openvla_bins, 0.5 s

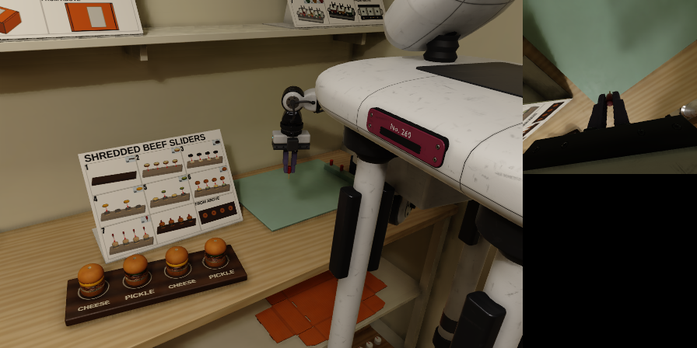R 88 -17 1220, -2 90 44, 100 -2 9, 12. Base. Camera 673, 2 -90 -43

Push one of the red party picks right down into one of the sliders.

51 154 70 128 128 128 20 128 128 128
